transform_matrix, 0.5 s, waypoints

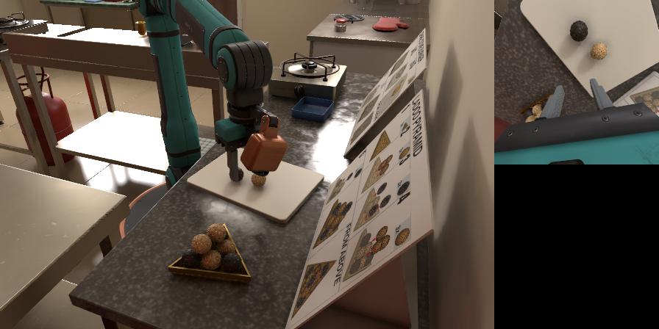R 498 99 98, 0 0 -100, -30 95 -1, 50. Camera 1147 -57 528, -82 20 -53, 25 97 -2
matrix: -0.954 -0.298 0.002 0.498 -0.298 0.954 -0.005 0.099 -0.001 -0.005 -1.000 0.098; gripper: 0.050

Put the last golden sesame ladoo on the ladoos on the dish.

matrix: -0.816 -0.578 0.000 0.442 -0.578 0.816 -0.003 0.141 0.001 -0.003 -1.000 0.070
